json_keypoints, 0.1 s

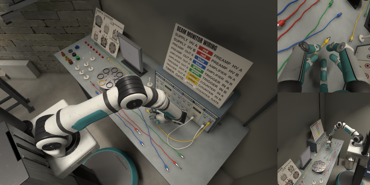R 555 -80 61, -5 67 -74, 96 -16 -22, 34, tips 0 -25 147, 24 -8 146, 15 20 147, -15 20 147, -24 -7 146. Base. Camera 186 -435 1064, 34 46 -82, 74 -67 -7
{"arm": {"points": [561.7, -160.9, 149.5, 529.2, -75.6, 67.1, 581.1, -84.3, 55.3], "thumb": [0.0, -25.4, 146.7], "index": [23.7, -7.6, 146.5], "middle": [14.8, 19.9, 146.7], "ring": [-14.6, 20.0, 146.7], "little": [-23.7, -7.5, 146.3]}, "base": [0.0, 0.0, 0.000]}

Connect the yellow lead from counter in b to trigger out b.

{"arm": {"points": [565.5, -169.2, 137.7, 526.2, -80.1, 61.0, 586.7, -87.4, 47.0], "thumb": [0.0, -28.8, 146.7], "index": [27.7, -9.0, 146.5], "middle": [17.0, 23.3, 146.7], "ring": [-17.3, 23.4, 146.8], "little": [-27.6, -8.8, 146.7]}, "base": [0.1, 0.0, 0.000]}
